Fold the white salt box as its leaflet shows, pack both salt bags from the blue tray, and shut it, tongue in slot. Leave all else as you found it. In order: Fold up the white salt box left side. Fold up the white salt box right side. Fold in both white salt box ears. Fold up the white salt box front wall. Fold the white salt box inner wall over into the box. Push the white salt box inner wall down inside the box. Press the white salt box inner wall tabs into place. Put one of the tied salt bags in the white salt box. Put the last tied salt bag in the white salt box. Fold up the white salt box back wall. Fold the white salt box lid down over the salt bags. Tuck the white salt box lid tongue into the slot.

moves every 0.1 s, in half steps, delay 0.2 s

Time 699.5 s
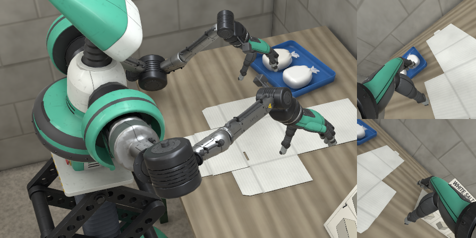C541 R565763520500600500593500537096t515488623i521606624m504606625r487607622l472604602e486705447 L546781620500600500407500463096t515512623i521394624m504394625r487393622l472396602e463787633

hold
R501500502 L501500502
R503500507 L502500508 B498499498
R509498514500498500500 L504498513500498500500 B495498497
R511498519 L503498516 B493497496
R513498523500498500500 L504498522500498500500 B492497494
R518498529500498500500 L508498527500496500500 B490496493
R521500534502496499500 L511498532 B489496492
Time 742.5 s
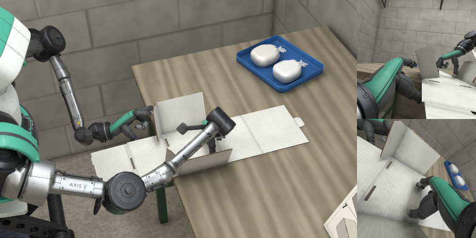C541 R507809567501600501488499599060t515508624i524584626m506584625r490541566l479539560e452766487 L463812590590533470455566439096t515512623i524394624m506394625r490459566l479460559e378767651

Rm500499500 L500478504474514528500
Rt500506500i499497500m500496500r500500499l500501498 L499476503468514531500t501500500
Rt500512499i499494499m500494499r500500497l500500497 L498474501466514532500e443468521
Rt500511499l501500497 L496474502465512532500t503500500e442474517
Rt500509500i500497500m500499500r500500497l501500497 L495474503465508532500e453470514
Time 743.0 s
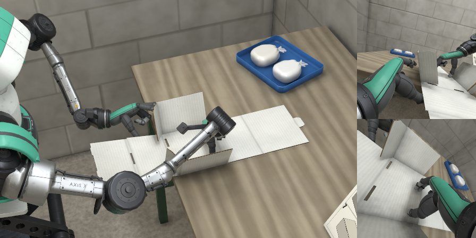C541 R507809567500600500488500599060t515509625i524584626m507583625r490541565l479539559e453766487 L463807590578542454438542434096t513512623i524394624m506394625r490459566l479460559e370758656

Rt500506499i500500501m500502500r500500497 L499472503465506532500t504500500
Rt500504500i500501501m500503501l500500498 L502472504463504533500t505501500
Rt500502500i500502500m500503500r500501498l500501499 L504474505463500533500
Ri500503500r500501499 L506474504465498534500t505501500
Rt501500500r500500501l500500501 L508478503466496536500
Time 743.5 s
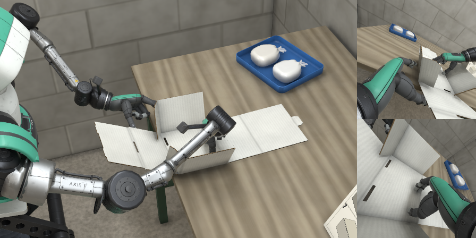C541 R507809567500600500488500599053t515512624i524580626m507581625r490540561l479539555e453766487 L461801590560544433427498432096t513512623i524394624m506394625r490459566l479460559e359750660

Ri500504500m500501500r500500502l500500502 L510478502467494538500t505500500
Rt500499500r500500502 L513478505470492539500
Rr500500502l500500502 L515480504472492540500
L515480504473492542500t503500499
R499510498m500501500r500500501 L517482503476492543500t503499500e532476498
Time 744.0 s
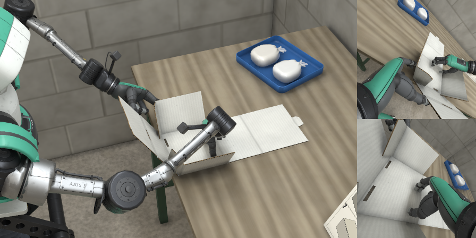C541 R507809567500600500488500599055t515512624i523581625m507583625r490541562l479540556e453766487 L463794590550539423438454437096t516512623i524394624m506394625r490459566l479460559e359743661

Rr500500501 L520482504477492544500t502497500e539474497
Rl501500501 L520484504480492541500t500496501
L515490504487494533500t502497501
L508498503t498498500i501501500
Rr500500501 L496508502505502493500t503500500
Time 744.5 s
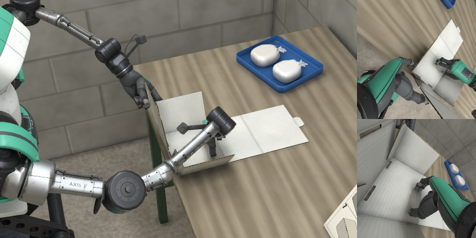C541 R507809567500600500489500599056t515512624i523582625m507584625r490541564l479540558e452766487 L467788591542538417466422447096t516510623i523394624m506394625r490459566l479460559e367738660

L488516499516506473500t498499499
L482524495524508457500t503499500
L481526493528510451500t502499500
L481526493531512450500t501499501i499499500
L484528494537510451500t498498500e471538500
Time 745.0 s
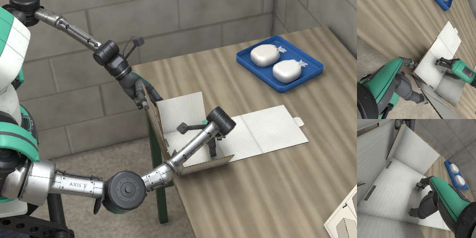C541 R507809567500600500489500599056t515512624i523582625m507584625r490541565l479540558e452766487 L466790590544540420456432442096t515509622i524395624m506394625r490459566l479460559e364739661

L488530497540506454500t502499500e481542498
L493530499540504454500
L496526497539504457500t502500500
L497522495536504463500t499500501
L498514496526504472500t499503501
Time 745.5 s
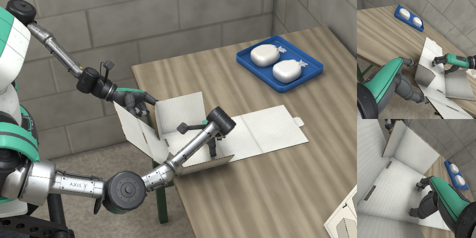C541 R507809567500600500489500599056t515512624i523582625m507584625r490541565l479540558e452766487 L462798590556544430430480432096t518509622i523394624m506394625r490459566l479460559e358748660

L499510498516502481500t498503500
L499504498507500492500t501503500
L500502500t500501500
Lt501501500
Lt499500500
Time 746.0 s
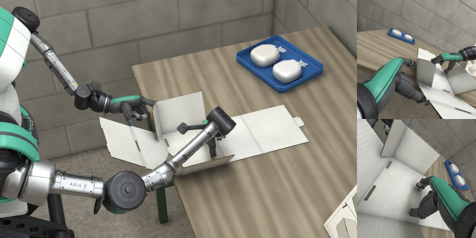C541 R507809567500600500489500599056t515512624i523582625m507584625r490541565l479540558e452766487 L461802589564544437427511433096t516512623i523394624m506394625r490459566l479460559e359754659

R499504498 L502500504502502499500
R499490498 L502502513510510497500t499500500
R501468497 L500504524519516498500
R504436498500504500500t500498500i500501500r500499501l500499501 L499504531525522497500
R502412495500510500500e515466484 L497504530524522495500
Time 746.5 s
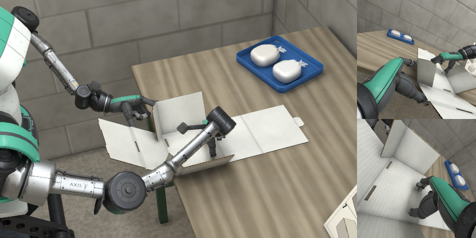C541 R507809567500600500488500599057t515511624i523583625m507584625r490541565l479540558e453766487 L462803590562546437425514436096t515512623i523394624m506394625r490459566l479460559e358753659

R501400488500514500500 L499502521516514497500
R496402478502522499500 L500502509508506498500
R489414459508534498500
R481430436513546498500
R472448414518556496500 L499500498500500500500
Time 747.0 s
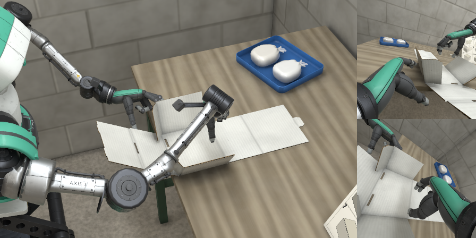C541 R507786564501600500500500600059t515510624i523584625m507584625r490540566l479539559e455759481 L461804597555555437417526451096t515512623i523394624m506394625r490459566l479460559e353749660

R468464400522564494500t500496500i500504500m500504500
R465480399526566494500t500492500i500508500m500508500
R465498408528566493500t500497500i500503500m500503500
R472518423531564494500t500494500i500506500m500506500
R478532435534562493500t500497500i500503500m500503500
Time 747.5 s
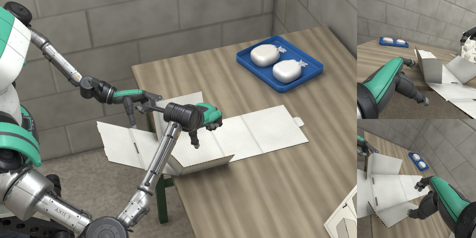C541 R500773542511598516551481584067t515506624i524588625m507588625r490540566l479539559e444764447 L461804597554555437417526451096t515512623i523394624m506394625r490459566l479460559e353749660

R480536441536562492500t500491500i500508500m500508500
R480538445538558495500t500488499i500511499m500512500e424496443
R480550454542546500500t501488499i500509500m500512501e429496454
R476564465548528508500i500506499m500508500
R472580478554508516500i500503500
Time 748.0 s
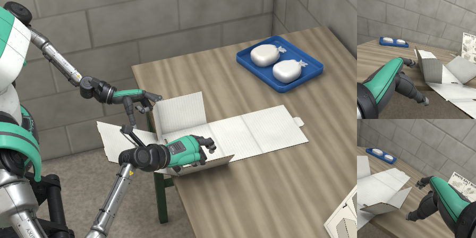C541 R495780524532588535584457532089t514495624i524599625m507599625r490540566l479539559e422764424 L461804597554555437417526451096t515512623i523394624m506394625r490459566l479460559e353749660

R469584491557492522500 L500498500
R468578502553486523500
R470562512544488523500
R474540528530492521500
R481520538517494516500
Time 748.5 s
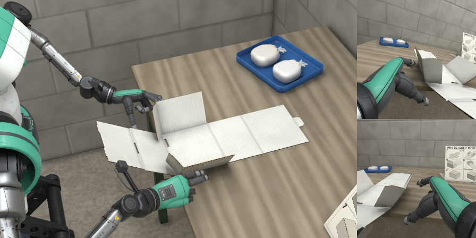C541 R486799521522566571592462506096t516488623i524604625m507607625r490540566l479539559e403768417 L461804597554555437417526451096t515512623i523394624m506394625r490459566l479460559e353749660

R489508532508496512500
R494502520503500507500
R497500508502500504500
hold
hold
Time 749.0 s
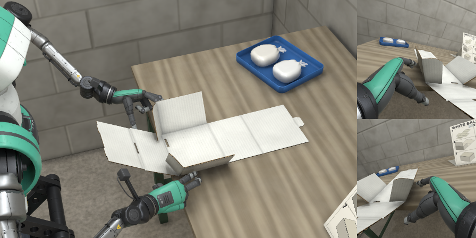C541 R481804529511556582596474505096t515488623i524604625m507607625r490540566l479539559e402775421 L461804597554555437417526451096t515512623i523394624m506394625r490459566l479460559e353749660

hold
hold
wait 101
R495500509 L501500493
R492500520 L501500484
R487498528499500503500 L504500471499500503500
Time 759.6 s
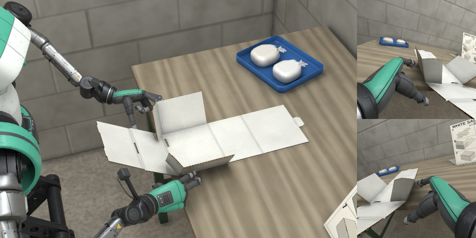C541 R481804530510556582597475505096t515488623i524604625m507607625r490540566l479539559e403774421 L461804597555555437417526451096t515512623i523394624m506394625r490459566l479460559e353749660

R484496532498500505500 L508496465498500505500
R485492534498502514500 L510490466493498514500
R489486532496502524500i500502499 L509484469489496523500
R492482526499502534500 L507480477483496528500i501501501
R492482521501504539500i501501500e546476504 L504480480477496531500e520474504
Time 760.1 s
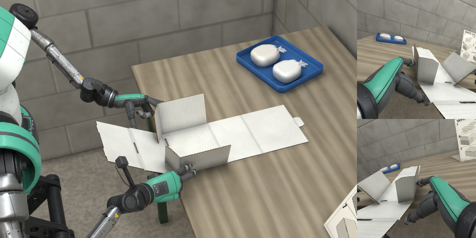C541 R477803538507557582598482504096t516488623i523604625m507607625r490540566l479539559e405778424 L463803589551557435416517449096t515512623i523393624m506394625r490459566l479460559e358751660

R493482519505504542500i502500500e541480507 L502478481471498532500t504500500i501505502
R495482518508504545500 L504478480469498533500t507501500
R495484518507504548500t505500500i502495502 L507482481470496534500t508502500i501506502
R503480512505504547500t503500500i502496501 L512482492473494535500i501504501
R505478506504506545500t501500500 L510480497473492535500i501503501
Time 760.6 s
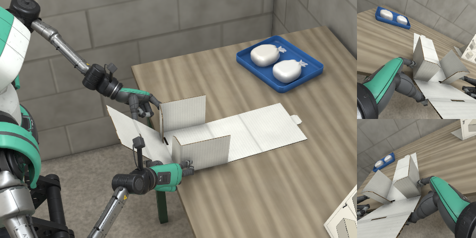C541 R476798542490553584598520500096t514488623i523608624m507607625r490540566l479539559e416774426 L463797585538553424419480445096t514512623i523394624m506394625r490459566l479460559e362745660

R505480506503506543500t499500500 L510478497473492535500
R508480507501506544500t499500500 L511480499473494537500
R511480508501508544500 L513480500475494536500
R513480509499508545500 L516482501476494538500t500499500i500506502
R514482507497506544500 L519484502476494538500i500507502
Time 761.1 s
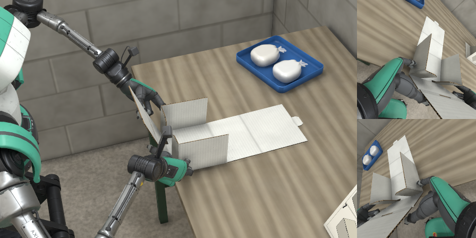C541 R478792543476544586581558493096t515488623i524605625m507607625r490540566l479539559e424774431 L466792585529544415436442449096t517513623i524392623m506394625r490459566l479460559e367740660

R515484508497506544500 L519484502479492539500t500499500e538488491
R516486510497506544500i501500500 L518484500479492539500t502500500e540486490
R518490509495508545500 L518486500479494539500i499506502
R518492509494508543500 L521490501481492540500
R520490510494508543500 L523490502482492542500
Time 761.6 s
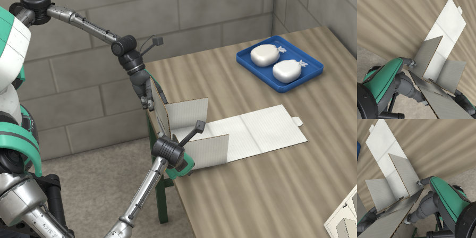C541 R482788545466536587551585485096t515488623i524605624m507607625r490540566l479539559e433774441 L470788586522535409466415459096t516512623i525393624m506393625r490459566l479460559e375736658

R520492510492508544500i500500499 L523492502482492542500i499507502
R520494510492508544500 L521496501482494542500t501500500i499508502m500502500
R520498510490506545500m499498500 L521498501482494542500t501499500i498508502
R520502510490506545500 L522500500483494544500t501499500i498509502
R521504512489506543500t500505502i500498500m500496501 L524502500485494543500t502495502i498508503m500504501
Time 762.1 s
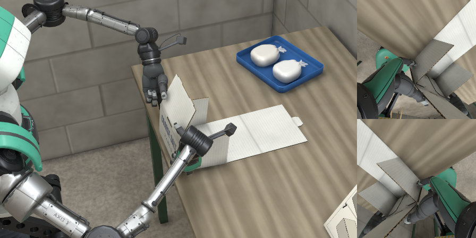C541 R487785546461529587512596474096t515488623i524604625m507607625r490540566l479539559e443773453 L475785588517529406504404471096t514513623i525396625m506393625r490459566l479460559e386736654

R519504513490508534500t500507502i500499500m500498500 L521504499489492536500t503493503i498505502m500503501e543502470
R514506511491512522500t500514503i500497501m500495501r500500499l500501499 L518506500493488528500t503486504i498508502m500507501r500500499l500500499e532498478
R511510508493518508500t501528503i499489503m500486501r500500498l500501498 L511508499500482513500t503473504i498515502m500514501r500500497l500500497
R507514505494522496500t502543499i499480504m500478501r500500497l501500497 L506512499508478503500t504458500i498523502m500522500
R503512505496520491500t503542495i499478503m500476500r500500497l501500497 L504510498510480497500t503459497i498523502m500522500r500500497l501499498
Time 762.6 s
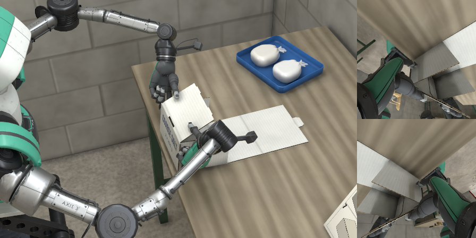C541 R492786547460528587482591463090t514498625i524602626m506605625r490540565l479539559e450768465 L480786589517527405535409480089t512502626i524400626m506396625r490459565l478460559e398736647

R499510507498518492500t502531493i499481502m500479500r500500497 L502508495506484495500t503469493i498520500m500520499r500500497l501499498
R499508507500512496500t505535484i499468494m499466494r500500497l500500498 L504506494503488496500t504473490i498530494m499528496l501499498
R500506509504508498500t504522490i499476495m499472496r500500497l500500498 L505504491499492498500t504477488i499528494m499530495r500500497l500500498
Rt503512495i499485496m499482498r500500497l500500498 L505504491497496499500t503486494i500519496m499520498l500500498
Rt503502499i499496499m500495501r500501497l500501498 Lt503495497i500508498m499509500r500499497l500500498
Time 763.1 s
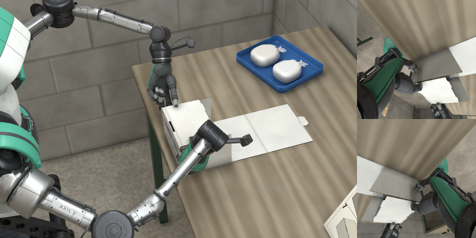C541 R493788546474536590483590459039t513528624i524581627m507584624r491540560l479539555e448770461 L480788591529535411537410476037t513472625i523422626m507417624r490459560l479459555e395734649

R500504513505502502500t503500500i499500500m500498502l500501498 Lt502499499i499503500m499503501l500499498
Rt503498500i500502500m500500502 Lt502501500i500501500m499502501r500499498l500499498
Rt502501500i500499500m500497502r499501499l500501499 Lt502502500i500499500m500501501
R497506512502502499500t502493502i500505501m500504502r499500501l500500501 L505502487499498498500t502510502i500492502m500494502r500500501l501501501
R497506512498500496500t501476503i500518502m500515503r500499504l500499503 L506504488504500498500t502524503i500478503m500482503r500501504l501503503
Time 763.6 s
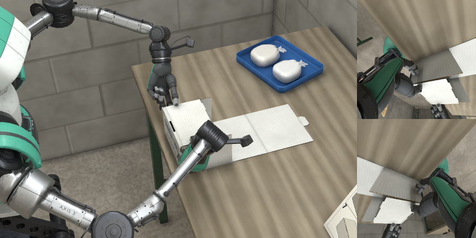C541 R494788546474536590483590459039t514524623i523577625m506580623r491541557l479541552e448770460 L480788591530535411537410476033t513474623i523429625m506423623r490458557l478458551e394734650

R496506511495500494500t502468500i500527499m500524502r500499507l501498507 L504504489510502497500t501530500i501467500m500476501r500501509l501502507
R496506506491500491500t501488499i500503499m500499502 L503506492514502498500t500511500i500495500m500499503l500501506
R500502500490500489500t501491498i500499498m500496499r500500505l500500504 L500502500517502498500t500509498i500502498m500505500l500500505
R500500496489498490500i500492499m500491499l500500502 L497500504517502498500i500507498m500504499
R500500496489498492500i500500499 L497500504513502498500t500499500i500498499m500501499l500500501
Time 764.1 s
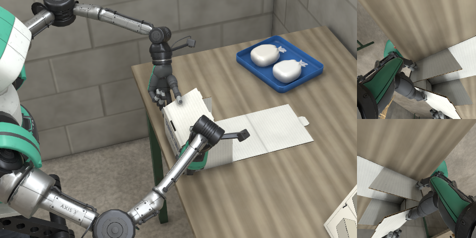C541 R493789547475543587489588454080t515497625i523593627m507592626r490540564l479539558e448769461 L481789590529543414535412468078t515501625i524408627m507409626r491460565l479461558e396732649

R498498496492498493500i500496500 L499500503511502499500t501492501i500496500m500503499r500500499l500500499
Rt500509502m500496500 Lt501490501i500498501m500506500r500500498l500500498
Rt500509502r500501499l500500499 L500500500
Ri500499500r500501498l500500498
Li500501500m500503500l500499499
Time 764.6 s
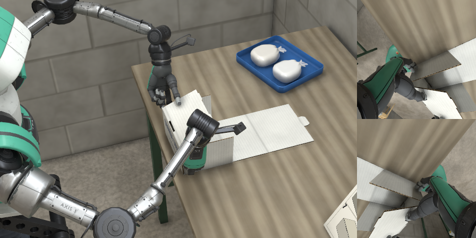C541 R493789546477550583495585448075t515497625i523589626m507586625r490540566l479539560e449767461 L480789590527551418533415459075t515500625i524407626m507414625r491459564l479461558e397730648

Rr500500498 Lr499500499
Rl500501499 Li500501500m499503500
Lm500502500
R500498500t500501500i500502500m499501500r500500501 L500502500t500499500m500501500r501500500
R499494498t500499499i500505500m500506500r500500502l500500501 Lt500501500i500499500m500499500r501500501
R499492498t500498499i500507500m500510500l500500502e501492493 L503504501t500502500i500498500m500497500
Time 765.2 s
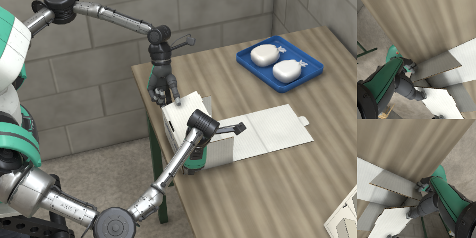C541 R493789546477550583495585448072t515500626i523588626m507586625r490540563l478540557e449767461 L480789590528551418533415459071t515498625i524408626m506416625r490460563l478460557e397730648

R497494499503500496500r500500502 L504504498i500499500
R494498496507496486500t500498499 L501504497i500502500
R491502495514492473500l501499501 Lt501498500
R490506494518490465500
R488508493519490460500 Lt502497501
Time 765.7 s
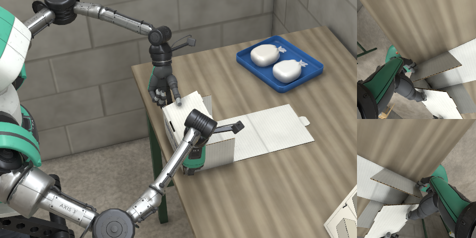C541 R492788546478549584500586450082t515498625i523595626m507595625r490540566l478540559e448767458 L481790590528550418533415459076t513502625i524408626m506414625r491460564l479460557e397730648

R486508493519490460500
R487508495517490465500 Lt502496501m500501500
R491506500512494479500
R496502502506496490500 L502502499t502496501
R500500500 Lt501496501
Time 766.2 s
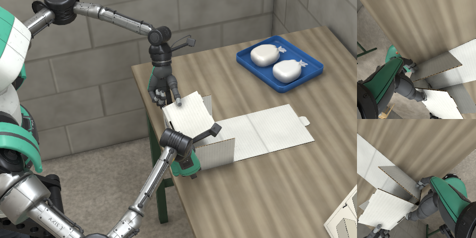C541 R489790545485541590535587466083t515497624i523595626m507596625r490540566l479539560e438771444 L481790590528550418533415459076t514502625i524409626m507414625r491460564l479460557e397730648

Lt501495501
hold
hold
R500502500 L499500498497500499500t501495500
R503506501503500501500
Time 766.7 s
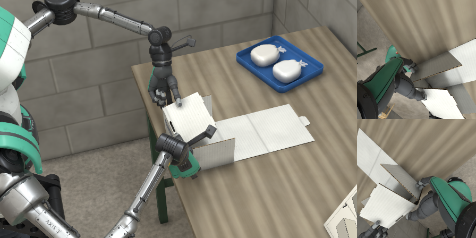C541 R489790545486539591539587469083t515497624i523596626m507596625r490540566l479539560e437772442 L481790590528550418533415459074t515501625i524409626m507414625r491460564l479460557e397730648

R504510503505500502500 L500502500497500499500
R504514503505498502500 L502502499495498498500
R504514503505498502500 L502504499495498498500
R503514505505498502500 L502504499496500500500
R503512505i501500500 L503506501497500499500
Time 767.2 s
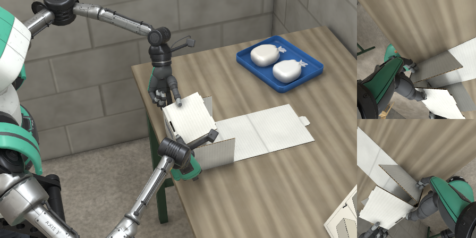C541 R490792545484536592538588472083t515497624i523596626m507596625r490540566l479539560e436773442 L481790590529547417532413462073t515500625i524409626m507414625r491460564l479460557e396731648

R503510505 L504508500
R504508505 L504508500
R504510505t501502500 L507508501m501500501
R504510505 L505510502
R504510505t501505501i500501499m499500500 L504510503
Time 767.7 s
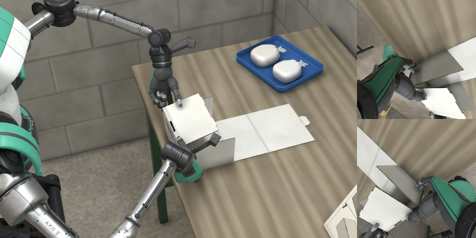C541 R491795546484534593538589474086t514495624i524595626m507596625r490540566l479539560e436774443 L482791590529545416532412464073t514500625i524409626m507414625r491460564l479460557e396732648

Rt501506501 L503508501t502496501
Rt501508502 L503506501
R502506504t501509502m500499501 Lm500500499
Rt501510502 Lt502494501
Rt501512502i500500501 Lm499500499
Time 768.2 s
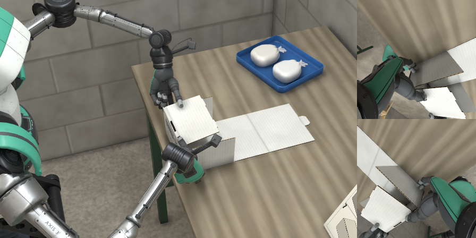C541 R491795546484534593538589474089t515492623i524596625m506596625r490540566l479539560e436775444 L482792590529545416532412464075t514502625i524409626m507414626r491460564l479460557e397733648

Rt501513502 Lt502493501
Rt501514502
Rt501510502i500499500
R502508504501500502500t500511502i500496500m501497500r500500499l500500499 Lt502493502
Rt500516502i499493501m500494500r500500497l500500497 L503504501501500502500m500500501
R501506506503500501500t501519502i499493501m500493500 Lt502492501
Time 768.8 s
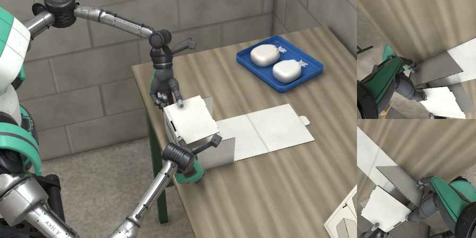C541 R491795546484534593538589475088t515493624i524596625m506597626r490540566l479539560e436775444 L482792590529545416532412464075t514501625i524409626m507414625r491460564l479460557e397733648

R501506506504498503500t501518502i499495501m500494500r500500497l501500497 L504504498
R499506507504498503500t500515502m501495500r500500497
R499508507505498502500t499513502i500497500m501496500l501501498 L501504497m500501500
Rt499511502i500498500m501497501r500500497l500500498 L499502498t500494500
R497508508505498502500t499510502i500499500m500498501l500500498
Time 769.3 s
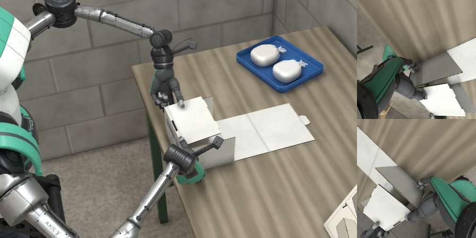C541 R492796546483531593537590477086t516494624i523594626m506595625r491540562l479539555e436775444 L482792590529545416532412464073t516499625i524409626m506413626r491460564l479460557e397733648

Rt499510502m500499501r499501498l500501498 L500502500t499495500m501502499
Rl500501499
R496506506l500501500
Rt499512502m500498501r500501499l500501500 Lt499496501
Rt499513502i500498501m500497501l500501499
Rr500501498 Lm499501501
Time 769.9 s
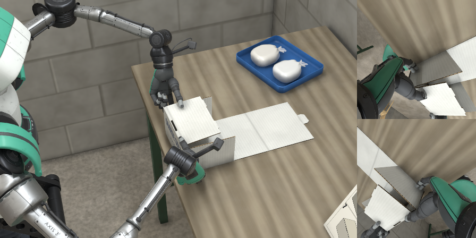C541 R492796546483530594537590478086t516493624i524594626m506595625r490541559l479540553e435775443 L482792590529545416532412464072t516499625i524409626m507414625r491460564l479460557e397733648

Rt499514502l500501499
Rt499515502i499497500m500496501 Lt499496500
R498504505t499512502i499499500m500498501r500500501l501499501 L502500499
R497500504t499506501i500502500m500501501r500497503l501497503 L502498499t499497500
R497494504500498500500t499502500i500504499m500503500r500499506l501497505 L502496499
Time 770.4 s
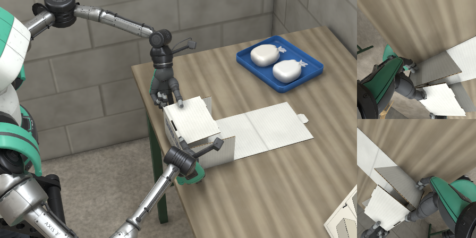C541 R492796546483530594537590478086t516493624i524593626m506595625r490542557l478542552e435775443 L482792591529545416532412464072t515499625i524409626m507415625r491460564l479460557e397733648

R497488504495500498500i500504499r500499505l500499506 L502492499e501486497
R494480505483504493500m500502500 Lt501497501e499486498
R490476507472508487500i500502500r500500502 L499498498
R489478510469510486500i500500501m499500500r500500502l500500501 Lt502498500m500500499
R490480511472510487500i500499500m500499500r500500502 L500500500t502498500
